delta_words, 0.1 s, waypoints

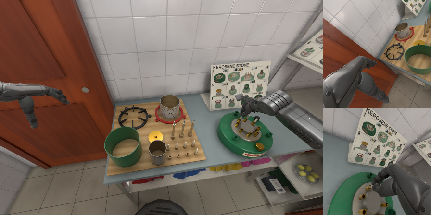R 426 482 432, 3 100 7, 40 -8 91, 0, tips 16 40 124, 24 50 125, 6 53 125, -10 42 59, -22 40 53. L -385 319 295, 0 100 1, -34 1 -94, 96, tips 15 12 123, 21 -106 124, 4 -106 125, -13 -107 122, -28 -104 102. Base. Head 5 45. Camera 632, 0 71 71, 100 0 0

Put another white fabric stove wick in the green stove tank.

R down 17 near 1t500505498i499498499m500496498r500499501l501500501 L right 0 tipaway 0t500500500i500500500 B500501500 E501499
